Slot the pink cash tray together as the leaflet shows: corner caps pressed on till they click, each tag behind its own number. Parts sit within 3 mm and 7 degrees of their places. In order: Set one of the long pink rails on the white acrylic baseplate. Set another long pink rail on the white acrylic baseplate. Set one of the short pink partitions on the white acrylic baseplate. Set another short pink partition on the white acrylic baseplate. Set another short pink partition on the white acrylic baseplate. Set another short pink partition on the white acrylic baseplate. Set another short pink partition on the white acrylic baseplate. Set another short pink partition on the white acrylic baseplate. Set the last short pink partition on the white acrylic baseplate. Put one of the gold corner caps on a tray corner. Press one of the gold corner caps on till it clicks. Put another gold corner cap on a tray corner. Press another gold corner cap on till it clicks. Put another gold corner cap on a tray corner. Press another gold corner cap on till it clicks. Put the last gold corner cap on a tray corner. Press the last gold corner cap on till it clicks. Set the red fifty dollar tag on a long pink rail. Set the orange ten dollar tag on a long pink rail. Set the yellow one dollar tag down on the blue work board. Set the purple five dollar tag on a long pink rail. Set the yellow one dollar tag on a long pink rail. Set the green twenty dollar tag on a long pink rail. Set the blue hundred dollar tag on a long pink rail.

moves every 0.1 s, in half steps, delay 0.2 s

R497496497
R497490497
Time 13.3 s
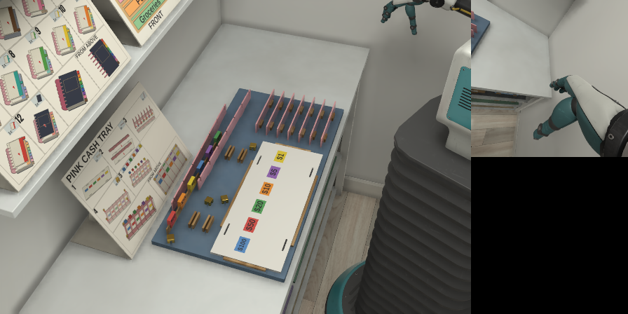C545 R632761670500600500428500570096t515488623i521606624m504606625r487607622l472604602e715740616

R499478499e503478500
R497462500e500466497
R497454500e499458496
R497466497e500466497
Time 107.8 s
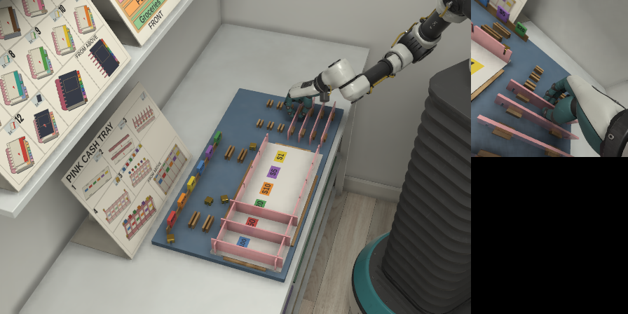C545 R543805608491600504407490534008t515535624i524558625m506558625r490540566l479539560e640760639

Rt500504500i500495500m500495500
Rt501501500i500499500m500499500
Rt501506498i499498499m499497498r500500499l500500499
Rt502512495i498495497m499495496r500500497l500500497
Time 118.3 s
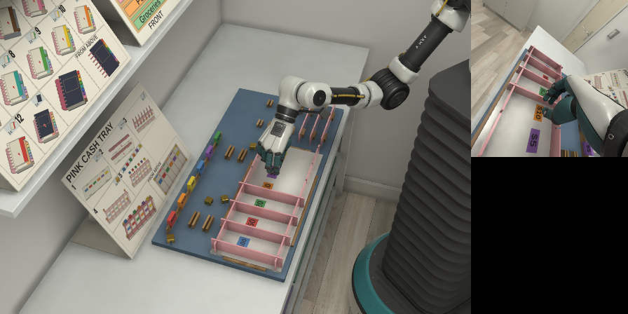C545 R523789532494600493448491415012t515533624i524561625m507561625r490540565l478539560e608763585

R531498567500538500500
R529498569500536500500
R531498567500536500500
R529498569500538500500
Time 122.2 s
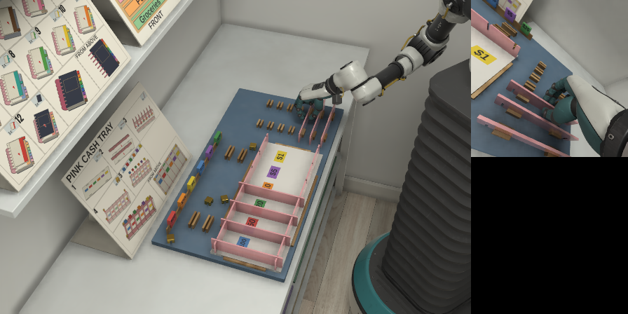C545 R551805605490599504406490533012t515533624i524561625m507561625r490540566l478539560e648762637

Rt500504500i500495500m500495500
Rt500504500i500495500m500495500
Rt501502499i499499499m499499499
Rt501508497i498497498m499497498r500500498l501500498
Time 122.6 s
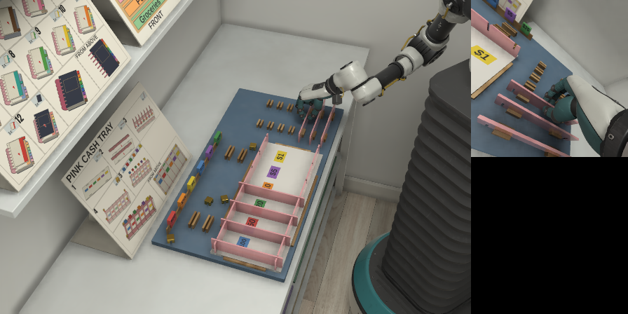C545 R551805605490599504406490533002t515537624i524555626m507555625r490540566l478539560e648762637

Rt502514494i498495497m499495496r500500497
Rt502515494i499494497m499494496l501500497
Rt502514495i499493498m499493497r500500497
Rr500500497l501500497
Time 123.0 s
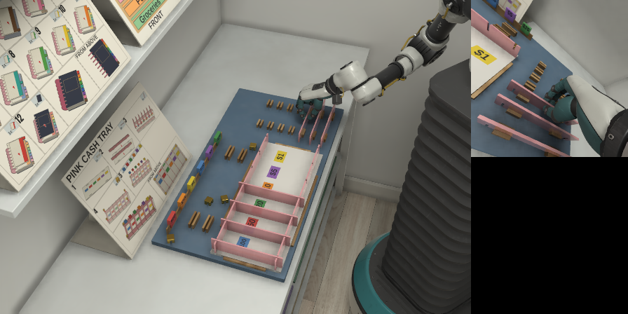C545 R551805605490599504406490533000t515539624i523554625m506554625r490540564l479539558e648762637

Rm500493497
Ri498493497r500501497l500500498
R500494497t501514495l500500498
R500476497
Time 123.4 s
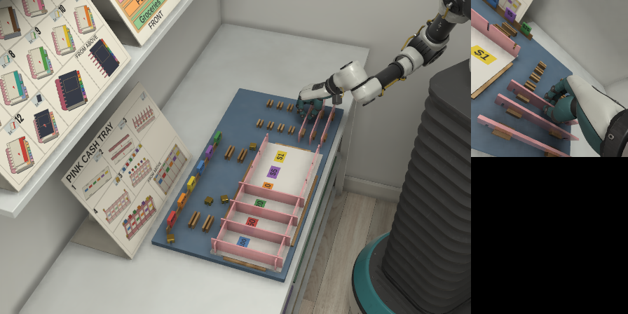C545 R551805605490599504406490533000t515539624i524553625m505553625r490540561l479539555e648762637

R500452497r500501498l500501498
R499426493499496499500
R493414484499492499500
R488432467500480500500r500501498l500501499
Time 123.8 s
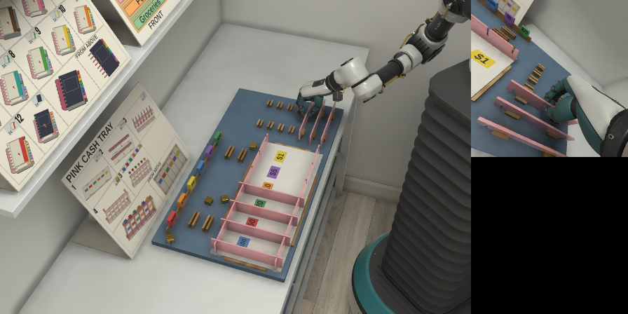C545 R551800605490599504406489533000t514539624i524553625m506553625r490541558l479540553e646761640

R483460450500468500500
R477480441500464500500
R477492441500464500500
R477498441500462500500
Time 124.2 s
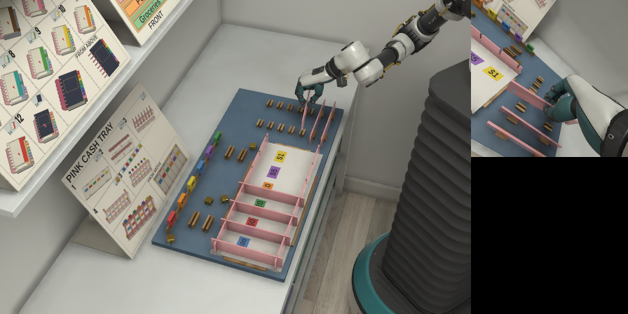C545 R549787599490599502402490520000t514539624i524553625m506553625r490542556l478541551e638757644

R479498443500462500500
R479498443500464500500
R479496443499464501500
R479496443499464501500
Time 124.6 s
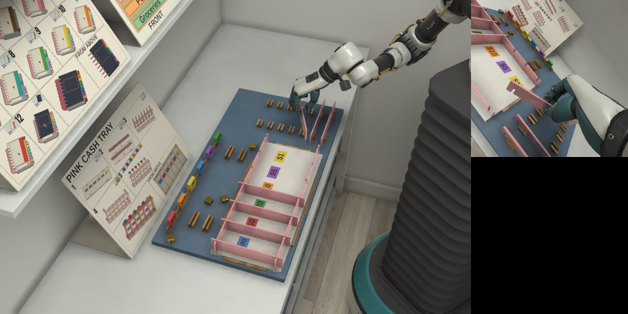C545 R545786588490600500401490496000t514539624i524553625m506553625r490542556l478541551e635762636

R479498443500462500500
R479498443500462500500
R479496443499464501500
R480496444499464501500
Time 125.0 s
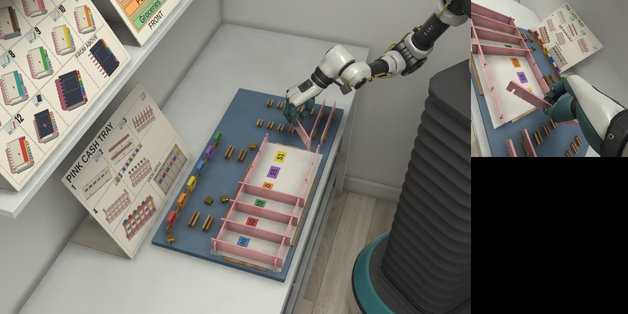C545 R539786575491600497407490466000t514539624i524553625m506553625r490542556l478541551e630765627

R480496444499462501500
R480498444500462500500
R480498444500464500500
R479496443499464501500
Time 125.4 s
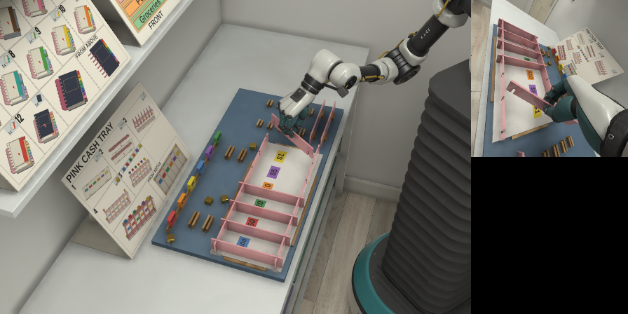C545 R535786564491599494418489444000t514539624i524553625m506553625r490542556l478541551e623766618

R479496443499464501500
R480496444500464500500
R479498446500462500500
R480504447500464500500
